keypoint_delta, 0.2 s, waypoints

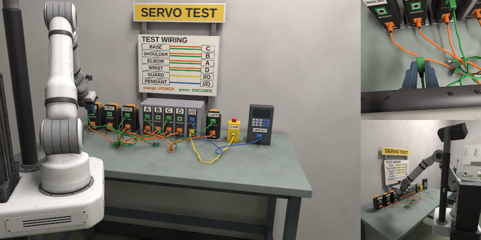R -433 376 1475, 15 81 57, 97 -1 -24, 13. Base. Camera 557, 1 27 96, 100 -2 0

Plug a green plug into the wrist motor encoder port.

R494495528537499490512494497 B500500500
